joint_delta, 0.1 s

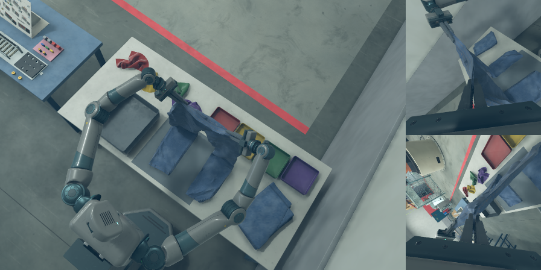R joints 82 27 -40 54 104 -92 79, 794 -160 1425, 10 82 -57, -73 -33 -60, 5. L joints 90 33 -62 67 109 -77 -85, 789 131 1427, 21 -71 -67, -80 26 -53, 5. Torso joints 940. Base. Camera 205 -327 2976, 30 16 -94, 59 -80 5

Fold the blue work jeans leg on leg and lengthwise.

R478508503524497512488502 L484508497520492514490502 B500500500
